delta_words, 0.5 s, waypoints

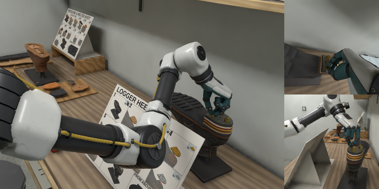R 252 417 741, 1 100 1, 99 -1 11, 0, tips 15 41 122, 23 56 124, 5 53 123, -10 41 57, -21 40 52. Base. Camera 658, 2 44 90, 100 -4 0

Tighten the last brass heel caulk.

R left 1 down 4 away 2 cw 42t501506498i500497499m501499500r500502499l500500500 B500500500
